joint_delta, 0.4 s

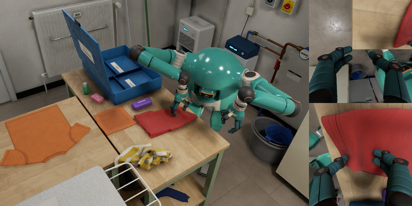R joints 143 65 -94 136 107 -73 125, 349 -94 833, 0 0 -100, 88 -47 0, 60, tips 0 -39 146, 12 38 147, -12 38 147. L joints 118 76 -52 102 -65 107 -57, 477 206 962, -9 -16 -98, -46 -87 18, 39, tips 0 28 146, 12 -28 147, -12 -28 147. Torso joints 306. Base. Camera 1546 273 1925, -70 -31 -64, -44 90 4

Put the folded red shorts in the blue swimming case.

R490503494510484506507498t500501500i500499500m500499500 L500500500500500500500499t500499500i500500500m500500500 B500500500
